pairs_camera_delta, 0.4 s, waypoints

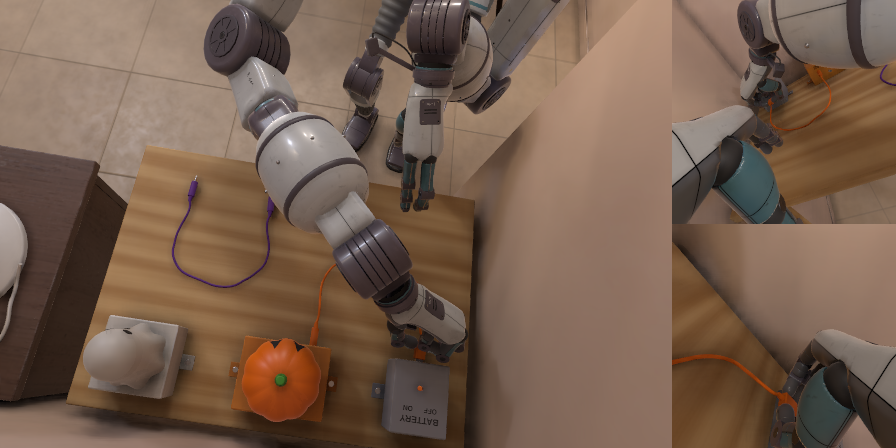R 144 215 742, -10 71 70, 97 22 -9, 4, tips 24 40 133, 27 73 135, 9 56 79. L 129 -100 814, -7 46 89, -8 -89 45, 119, tips 21 14 152, 30 -130 154, 6 -130 154. Base. Camera 793, 9 -30 -95

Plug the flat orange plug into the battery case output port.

R: position x=-5 y=+8 z=-2 rotation rx=-0.1 ry=+0.1 rz=+0.2 grip=-4 thumb thumb_x=+2 thumb_y=+17 thumb_z=-7 index index_x=+4 index_y=-18 index_z=-10 middle middle_x=+0 middle_y=+0 middle_z=+0 | L: position x=+0 y=+0 z=+0 | base forward=+0 left=+0 turn_left=+0.0
